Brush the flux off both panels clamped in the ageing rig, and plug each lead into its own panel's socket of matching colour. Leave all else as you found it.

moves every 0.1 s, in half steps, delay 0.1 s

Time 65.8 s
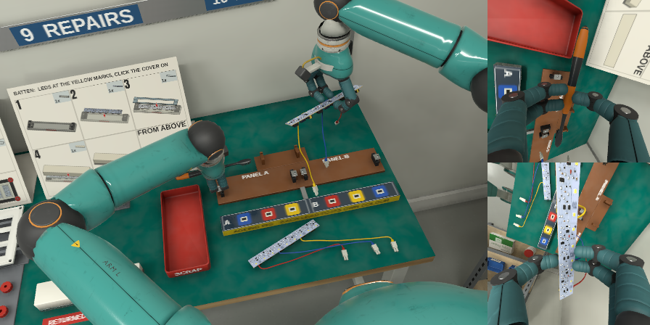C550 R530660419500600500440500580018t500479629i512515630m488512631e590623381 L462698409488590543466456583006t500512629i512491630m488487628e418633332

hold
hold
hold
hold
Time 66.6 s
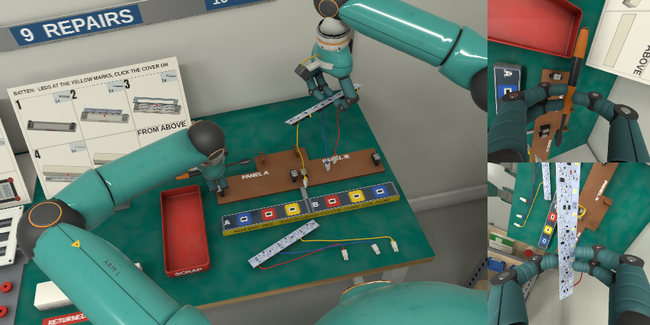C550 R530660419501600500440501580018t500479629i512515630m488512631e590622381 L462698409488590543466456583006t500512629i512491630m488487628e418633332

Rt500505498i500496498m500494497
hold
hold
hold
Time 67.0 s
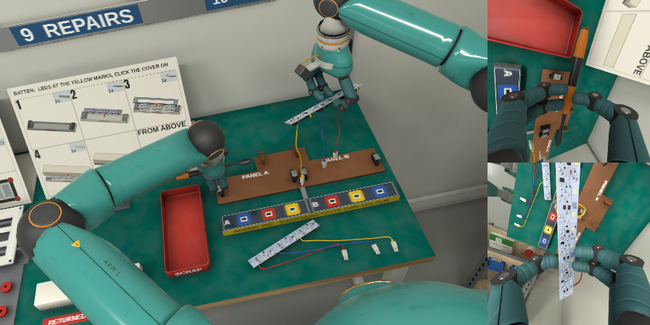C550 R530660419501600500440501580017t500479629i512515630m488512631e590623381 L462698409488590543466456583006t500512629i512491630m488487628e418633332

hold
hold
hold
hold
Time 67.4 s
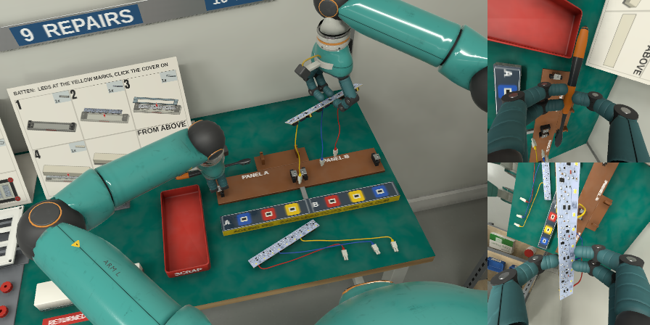C550 R530660419501600500440501580017t500479629i512515630m488512631e590623381 L462698409488590543466456583006t500512629i512491630m488487628e418633332

hold
hold
hold
hold
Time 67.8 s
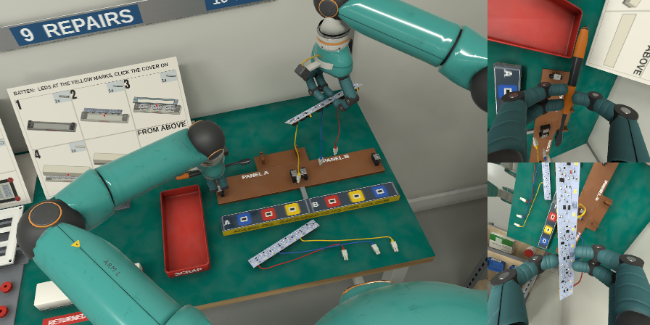C550 R530660419501600500440501580017t500479629i512515630m488512631e590622381 L462698409488590543466456583006t500512629i512491630m488487628e418633332

hold
Lt500488493m500507496
hold
hold
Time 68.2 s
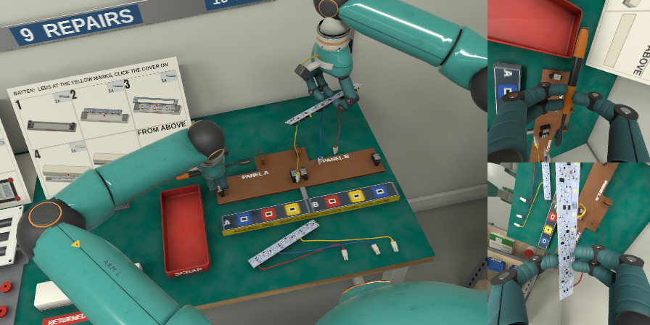C550 R530660419501600500440501580017t500479629i512515630m488512631e590622381 L462698409488590543466456583006t500512629i512491630m488487628e418633332

hold
hold
hold
R507500495500492500500e514492499
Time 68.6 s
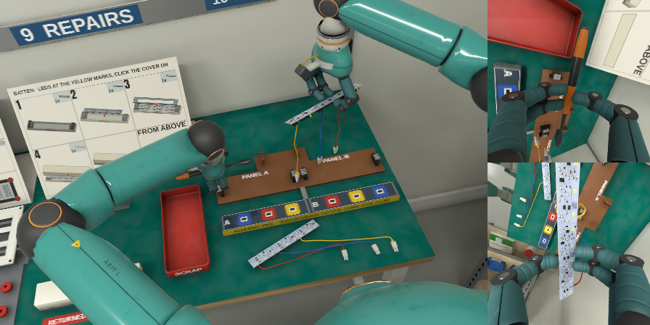C550 R530660419501600500440501580017t500479629i512515630m488512631e590622381 L462698409488590543466456583006t500512629i512491630m488487628e418633332

R516500489500482500500e527486499
R524498482500472500500t500506499i500495497m500493497e537490498
R528498479500466502500
R531500477498464500500
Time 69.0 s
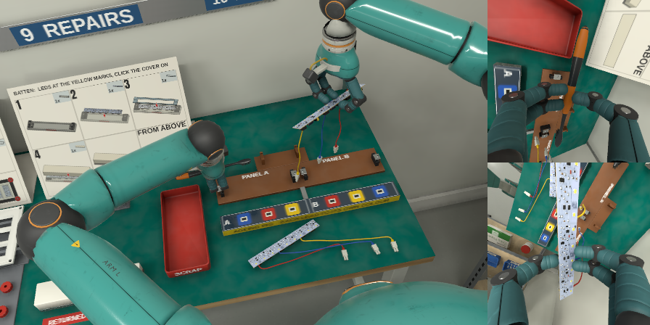C550 R533660417501600500430500572017t500479629i512515630m488512631e595620381 L462698409488590543466456583006t500512629i512491630m488487628e418633332

R532498479500464500500e539492497
R531500477500464500500e544484492
R531500475498464500500e540490493
R531502475498464500500e538500495
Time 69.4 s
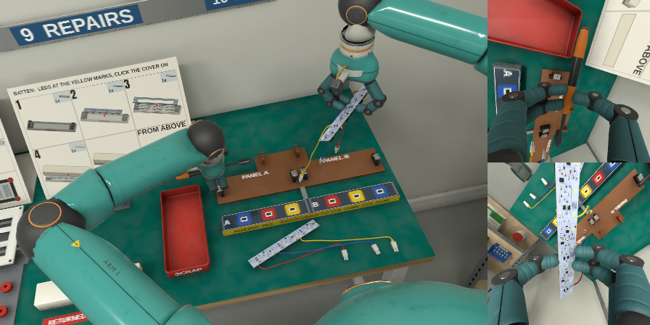C550 R539660412500600500413500549017t500480630i512515630m488512632e605619380 L462698410488590543466456583006t500512629i512491630m488487628e418633332

R531500477500464500500 L502500502
R531500477500464500500 L514502513498500500500
R530502479498466500500 L531506522
R523498484498474500500 L549506535496502501500
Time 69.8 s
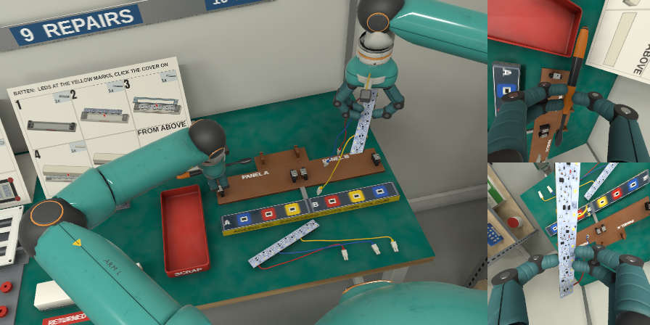C550 R546660406500600500403500523017t500480630i512515630m488512632e613620378 L463699410488590542466456583006t500512629i512491630m488487628e419633333

R516500489500476500500 L559510545494502501500
R509500494500458500500 L565510548494500501500
R502500498498436500500 L565510548494500501500e569506557
R500500500498426500500e498496500 L563510548494500501500
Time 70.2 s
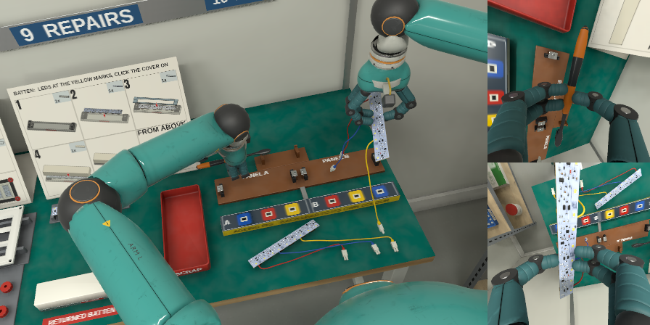C550 R550660404500600500400500498017t500480630i512515630m488512632e618621378 L475701419487592538466460585006t500512629i512491630m488487628e430636345

R500500500500426500500e503482494 L561510547494500501500
R500496500502424500500 L563508548494500501500
R500502500500424500500 L563514548494502501500
R500500500500424500500e498504502 L562510550494502499500
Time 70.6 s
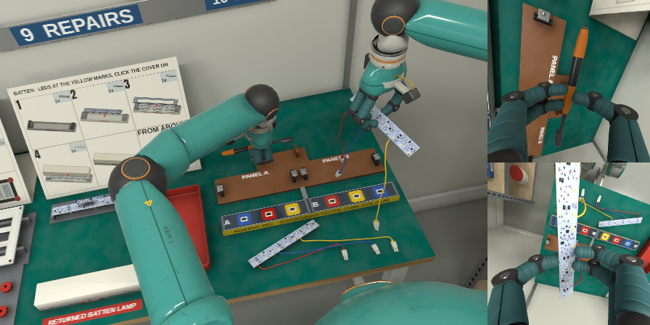C550 R550660403501600500417501444017t500480630i512515630m488512632e618620377 L489703430487594533467465587006t500512629i512491630m488487628e447638356

R500500500500424500500 L559516545494500501500
R498500500500424500500 L553524536
R500502500500426500500e500492498 L544536526498500500500
R500500500500424500500 L533540518
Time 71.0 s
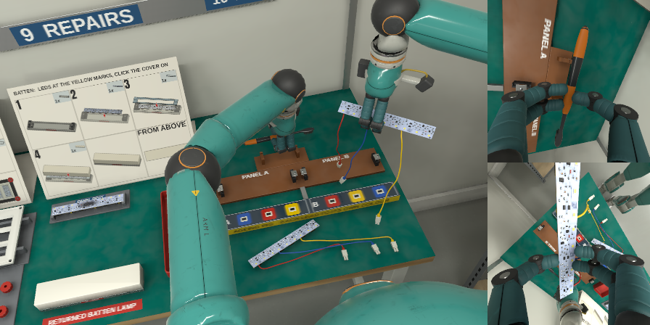C550 R550660403500600500462500408017t500480630i512515630m488512632e618621378 L502707439487595528467469589006t500512629i512491630m488487628e468642362

R500498500500424500500e502496498 L525538510
R500500500500424500500 L515532505
R500498500500430500500 L509524504
R500500500500456500500 L506510503
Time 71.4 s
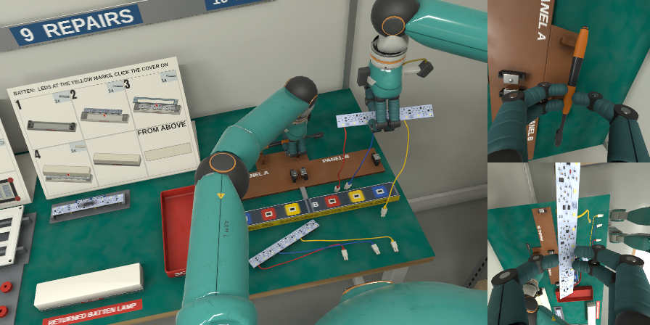C550 R550660403500600500519500402017t500480630i512515630m488512632e618620378 L508715442487595528467470589006t500512629i512491630m488487628e477648363

R500500500 L502504500
hold
hold
hold
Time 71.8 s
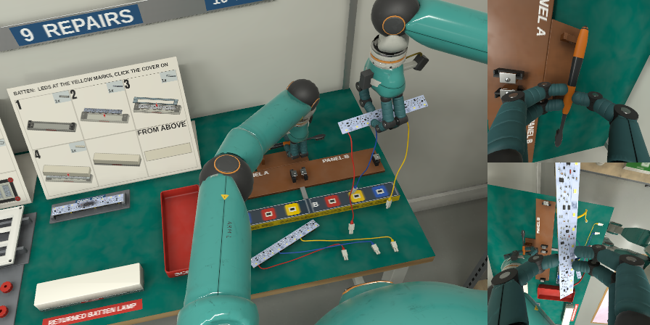C550 R550660404500600500538500407017t500480630i512515630m488512632e618621378 L509717442487595528467469589006t500512629i512491630m488487628e479649363

hold
hold
hold
hold
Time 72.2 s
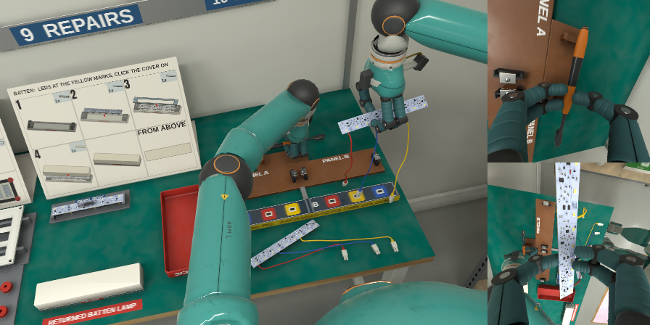C550 R550660404500600500537500407017t500480630i512515630m488512632e618621378 L509717442487595528467469589006t500512629i512491630m488487628e479649362

hold
hold
hold
hold
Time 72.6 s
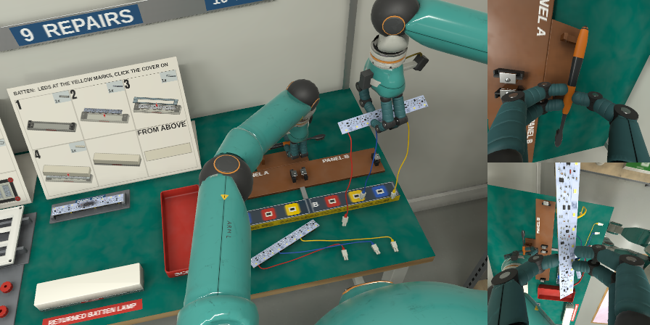C550 R550660403500600500537500407017t500480630i512515630m488512632e618621378 L509717442487595528467469589006t500512629i512491630m488487628e479649362

hold
hold
hold
hold
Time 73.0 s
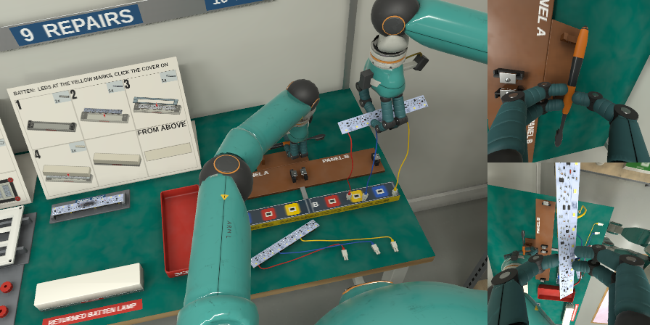C550 R550660403500600500537500407017t500480630i512515630m488512632e618621378 L509717442487595528467469589006t500512629i512491630m488487628e478649362

hold
hold
hold
hold
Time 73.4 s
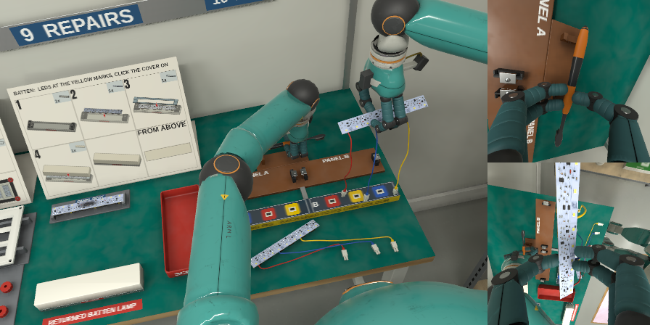C550 R550660404500600500537500407017t500480630i512515630m488512632e618621378 L509717442487595528467469589006t500512629i512491630m488487628e478649362

hold
hold
hold
hold
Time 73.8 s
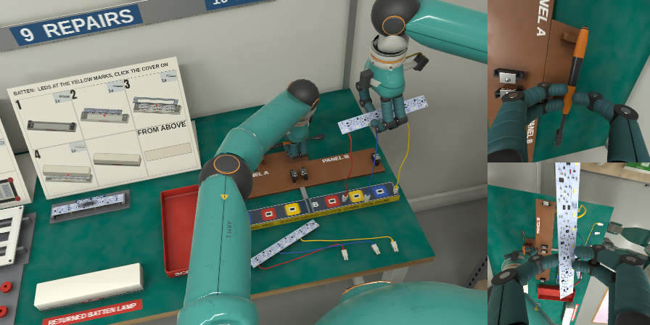C550 R550660404500600500537500407017t500480630i512515630m488512632e618621378 L509717442487595528467469589006t500512629i512491630m488487628e479649362

hold
hold
hold
hold
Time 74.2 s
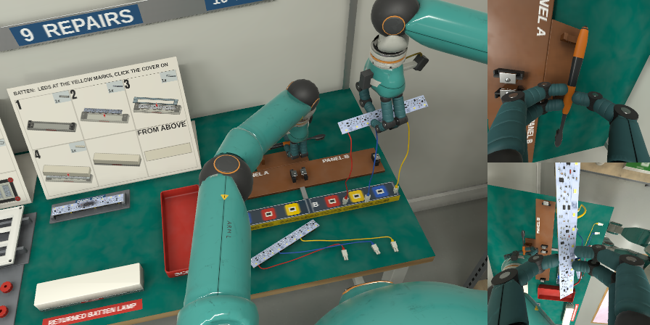C550 R550660404500600500537500407017t500480630i512515630m488512632e618621378 L509717442487595528467469589006t500512629i512491630m488487628e479649362

hold
hold
hold
hold
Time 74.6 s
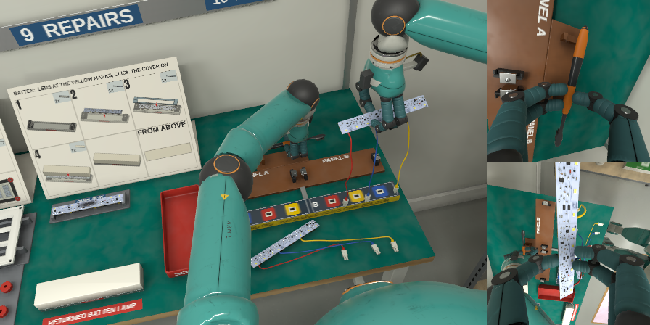C550 R550660404500600500537500407017t500480630i512515630m488512632e618621378 L509717442487595528467469589006t500512629i512491630m488487628e479649362

hold
L494506499
Ri500496498m500492495 L490512498
L488518498
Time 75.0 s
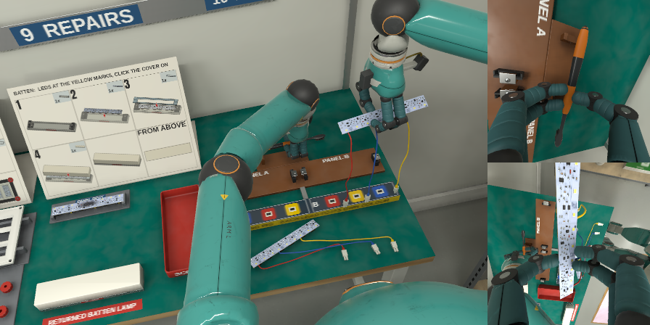C550 R550660403500600500537500407017t500480630i512515630m488512632e618621378 L508717442487595528467469589006t500512629i512491630m488487628e478649362

L488520498500502502500
L492520499
L498514500500500500500
L500510500
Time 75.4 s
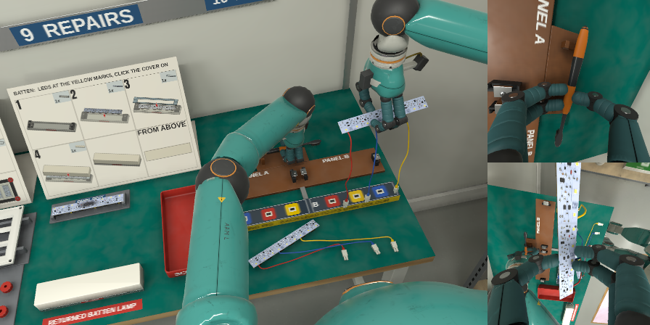C550 R550660404500600500537500407017t500480630i512515631m488511632e618621378 L506721442487595528468469590006t500512629i512491630m488487628e477651362

L500508500
hold
hold
hold
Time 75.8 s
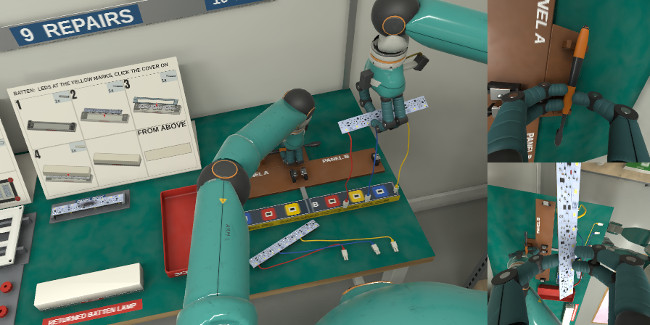C550 R550660403500600500537500407017t500480630i512515631m488511631e618621378 L506722442487595528468469589006t500512629i512491630m488487628e477652362

hold
hold
L500500500
hold
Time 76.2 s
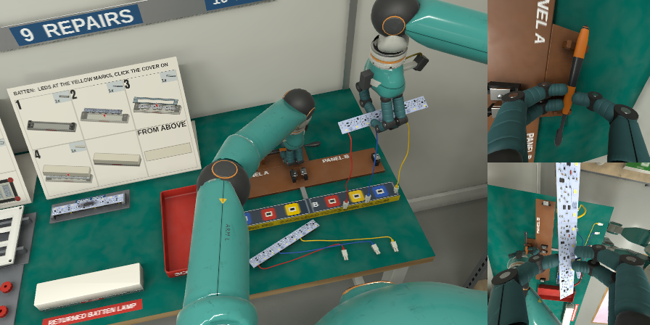C550 R550660403500600500537500407016t500480630i512515631m488511631e618621378 L506722442487595528468469589006t500512629i512491630m488487628e477652362

Ri500495498m500494497
hold
Lt500493496i500509495m500505497
Lt500498499i500502499m500501499
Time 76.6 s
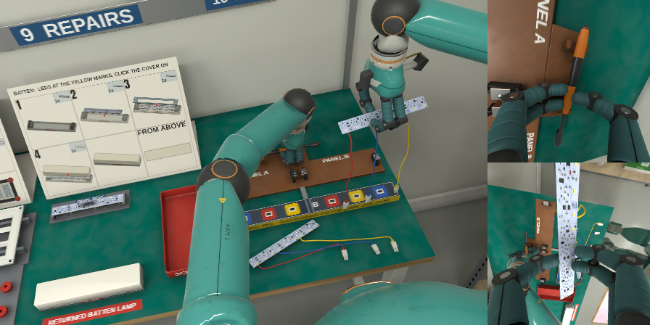C550 R550660403500600500537500407016t500480630i512515631m488511631e618621378 L506722442487595528468469590006t500512629i512491630m488487628e477652362

Lt500501500i500499500m500499500
Lt500502500i500498500m500498500
Lt500503500i500497500m500497500
Lt500506500i500493500m500495500
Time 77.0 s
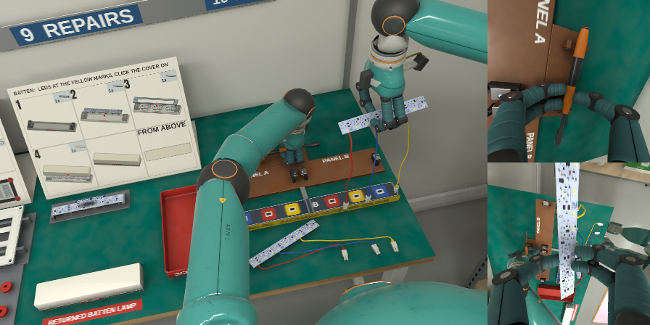C550 R550660403500600500537500407016t500480630i512515631m488510631e618621378 L506722442487595528468469590009t500514629i512489631m488485629e477652362

Lt500512500i500486499m500489501
Lt500509501i500489500m500492502
Lm500496502
Lt500501500
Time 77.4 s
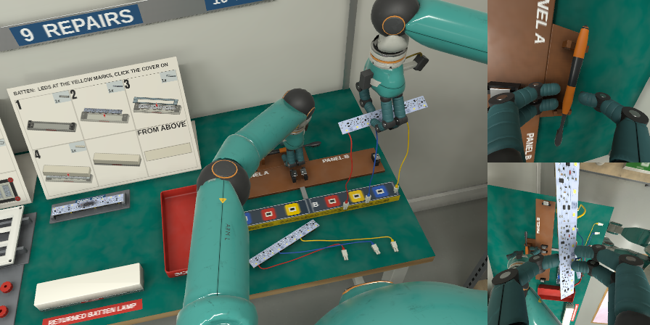C550 R550660403500600500537500407016t500480630i512515631m488510631e618621378 L506722442487595528468469590029t500524629i512479630m488477629e477652362

hold
hold
Rt500505497i500494496m500495498
hold
hold
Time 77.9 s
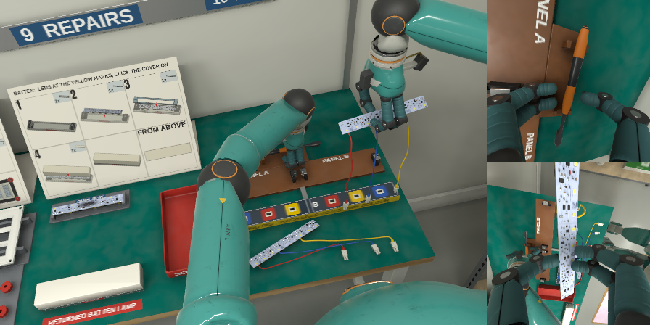C550 R550660403500600500537500407016t500480630i512515631m488510631e618621378 L506722442487595528468469590031t500525629i512476631m488477631e477652362

hold
hold
hold
hold
L501492496
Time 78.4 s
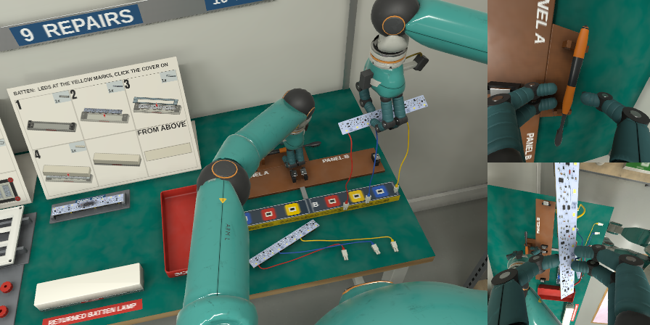C550 R550660403500600500537500407016t500480629i512515631m488510631e618621378 L506722442487595528468469590031t500525629i512476631m488477631e477652362

L501480492
L503454484
L503434474500498498500
L488436465499492486500
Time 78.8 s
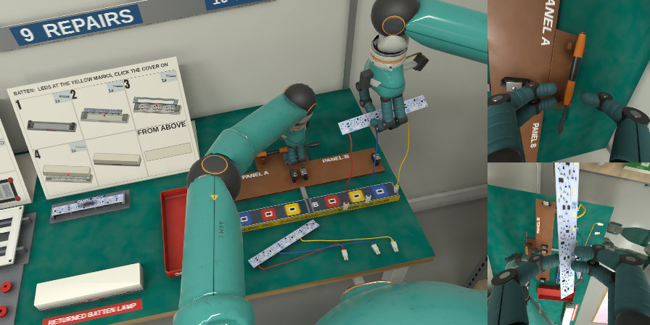C550 R550660404500600500537500407016t500480629i512515631m488510631e618621378 L507715439487595528468469589031t500525629i512476631m488477631e473649362

L471452458498486475500
L457462454497484469500
L456464451498482467500
L456464451497482469500
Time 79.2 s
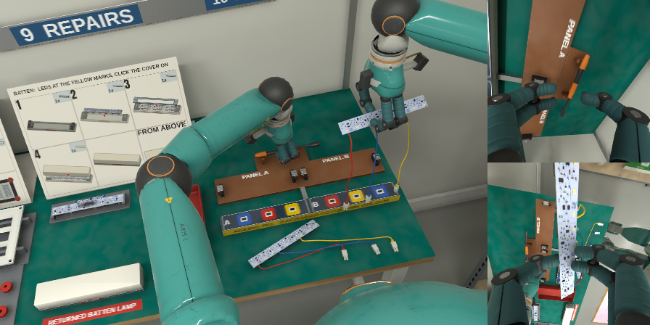C550 R550660404500600500537500407016t500480629i512515631m488510631e618621378 L500704430502596527454477585031t500525629i512476631m488477631e454642358

L455464453495484469500
L454466453495484469500
L454468451497482469500
L456472450497482469500
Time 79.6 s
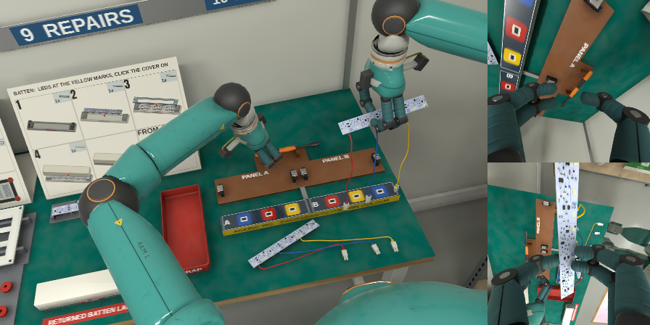C550 R550660404500600500537500407016t500480629i512515631m488510631e618621378 L491696419521594527439491578031t500525629i512476631m488477631e433641347

L457476448497484469500
L457482446497484469500
L455486443498482467500
L455490443498482467500
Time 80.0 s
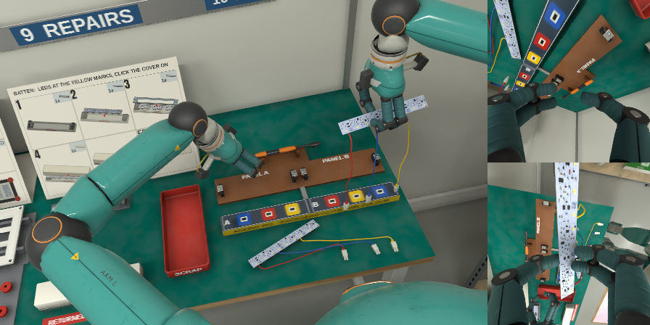C550 R550660404500600500537500407016t500480629i512515631m488510631e618621378 L482691407538587530428508569031t500525629i512476631m488477631e417641332

L455494443497484469500
L456496441497484469500
L456498441497484469500
L458500440497484469500
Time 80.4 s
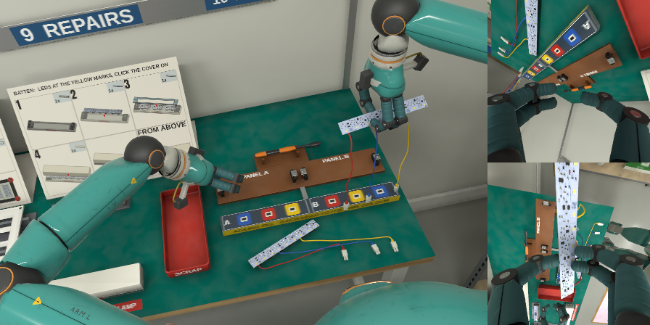C550 R550660404500600500537500407016t500480629i512515631m488510631e618621378 L472690394554577535424527559031t500525629i512476631m488477631e405640311

L460500442499484469500
L468500454498488475500
L477500469499492484500
Rt500505498i500493495m500496499 L488500486
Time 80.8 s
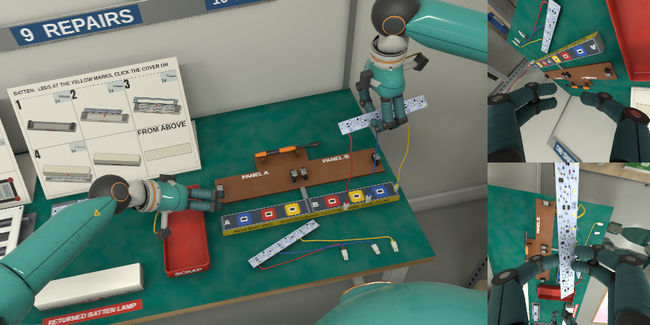C550 R550660403500600500537500407016t500480629i512515631m488510631e618621378 L464689383564565541425542550031t500525629i512476631m488477631e401635292

L497500495
hold
hold
Lt500502503i500498502m500498502
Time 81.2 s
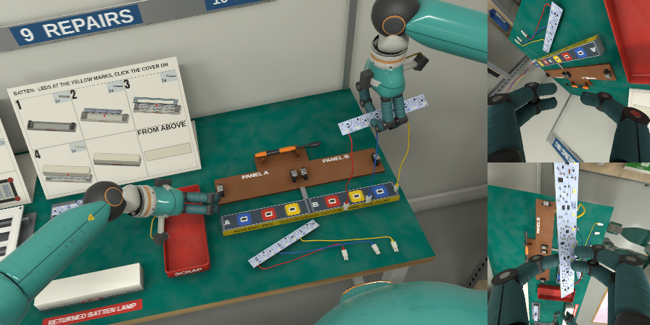C550 R550660404500600500537500407016t500480629i512515631m488510631e618621378 L463689382565564541425544550031t500525629i512476631m488477631e400634289

Lt500510510i500487511m500487511
Lt500531518i500469517m500469517
Lt500541514i500461514m500461514
Lt500538506i500467506m500466506
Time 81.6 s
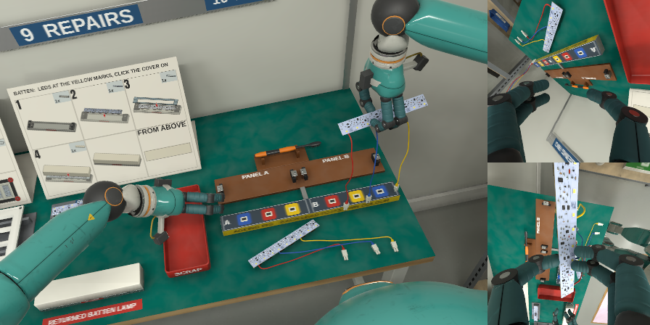C550 R550660404500600500537500407016t500480629i512515631m488510631e618621378 L463689382565564541425544550069t500543644i512456645m488457645e400634290

hold
Lt500511498i500488498m500488498
Li500493499m500494499
hold
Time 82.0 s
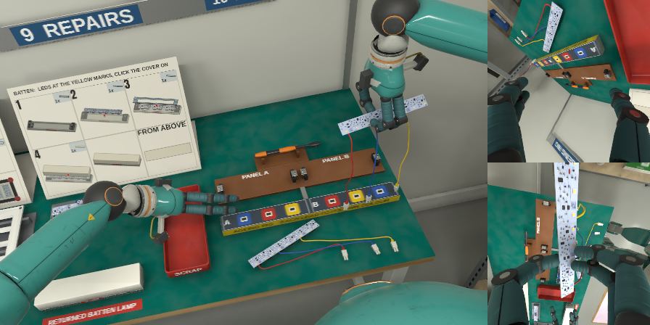C550 R550660403500600500537500407016t500480629i512515631m488510631e618621378 L463689382565564541425544550126t500573646i512429647m488429647e400634290

Lt500501500
hold
L502498502500500498500
L506494503503500496500
L509488506507500495500
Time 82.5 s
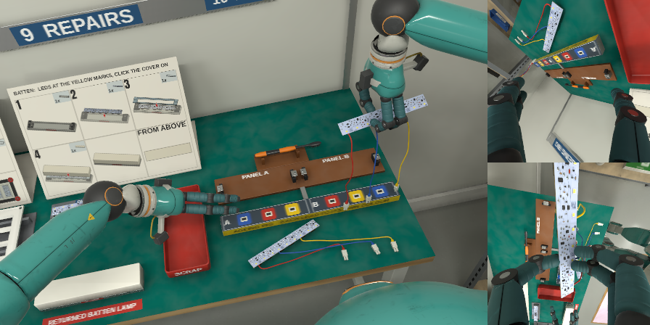C550 R550660403500600500537500407016t500480629i512515631m488510631e618621378 L463689382565564541425544550126t500575645i512426647m488426647e400634290

L514480511510500492500e500496502
L520472516512500488500e499498504
L521464520517498485500e500502502
L520464522519496483500e498508502
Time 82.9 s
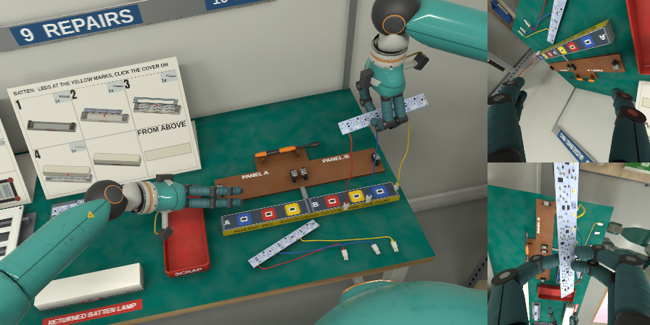C550 R550659403500600501537501407016t500480629i512515631m488510631e618620377 L466684385569556546428545553126t500575646i512426647m488426647e400634290

L517454527521494483500e498506502
L515452529522492482500e498506502
L510448532524488482500e498504500
L502450535525484484500e500508502
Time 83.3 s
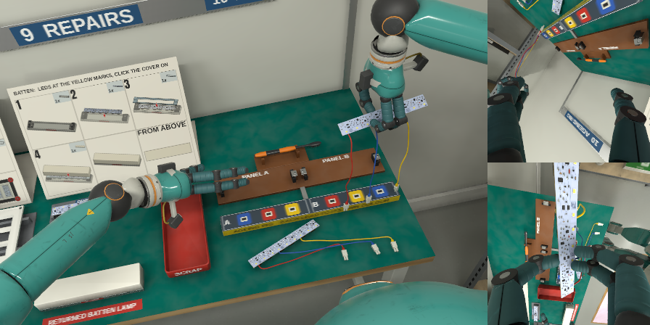C550 R550660404500600500537500407016t500480629i512515631m488510631e618621378 L471674391573539556432546557126t500575646i512426647m488426647e400635290

L495454538523480486500e498510500
L487460538518476489500e498512500
L479468537514474492500e498512500
L474478534509472494500e498512500
